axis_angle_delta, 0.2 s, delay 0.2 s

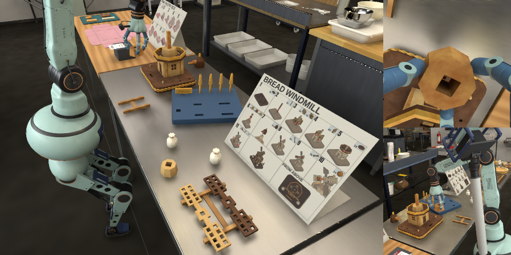R 275 169 197, -16 -1 -99, -6 100 0, 59, tips 0 -37 147, 33 19 147, -34 19 147. Base. Camera 229 -1127 690, 19 77 -61, 97 -24 0

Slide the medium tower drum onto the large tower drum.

position: 7.6 2.4 7.4; rotation: -0.01 0.03 1.00 3.3; gripper: 4.4; thumb: 0.0 0.6 -0.1; index: -0.6 -0.4 -0.2; middle: 0.6 -0.4 -0.2
base: 0.0 0.0 0.0
